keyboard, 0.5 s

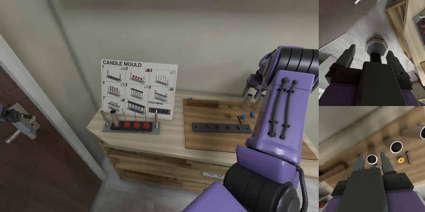R 508 467 583, 7 99 15, 91 0 -41, 50. L -412 320 195, 0 100 0, 83 0 56, 94. Base. Head -34 43. Camera 1426, 0 69 73, 100 0 0

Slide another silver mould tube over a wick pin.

R> f7
